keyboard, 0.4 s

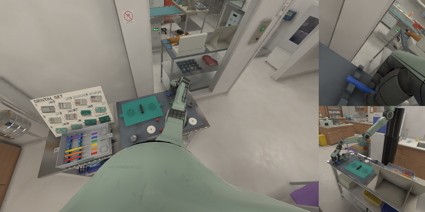R 124 806 716, 0 100 0, -24 0 97, 2, tips 19 41 149, 21 71 151, 8 53 90, -13 49 80. Base. Camera 1699, 0 82 57, 100 0 0

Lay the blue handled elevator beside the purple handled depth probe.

> r10 x2 thumb 1 7 -2 index 2 -8 -2 middle 0 0 -6 ring 0 0 -4
